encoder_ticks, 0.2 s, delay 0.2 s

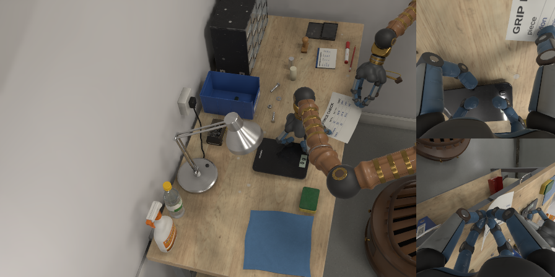R joints 85 71 -119 138 65 -52 27, 448 -163 56, 18 55 -82, 83 36 42, 2, tips 0 -10 178, 13 2 178, 2 11 177, -11 0 178. L joints 30 71 -98 96 67 -85 102, 669 57 10, 4 4 -100, -83 -55 -6, 151, tips 0 136 165, 34 0 132, 0 -35 132, -34 0 132. Torso joints 407. Camera 495 1227 1710, 26 -53 -81, -95 -28 -13
3010,2855,694,3618,2783,1454,2359,2,0,-10,178,13,2,178,2,11,177,-11,0,178,2386,2852,930,3135,2806,1080,3209,151,0,136,165,34,0,132,0,-35,132,-34,0,132,407

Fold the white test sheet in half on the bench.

2822,2906,809,3610,2812,1284,2491,0,0,-2,174,3,0,172,0,1,172,0,0,172,2397,2847,927,3152,2778,1068,3279,137,0,133,168,34,0,132,0,-35,132,-34,0,132,407
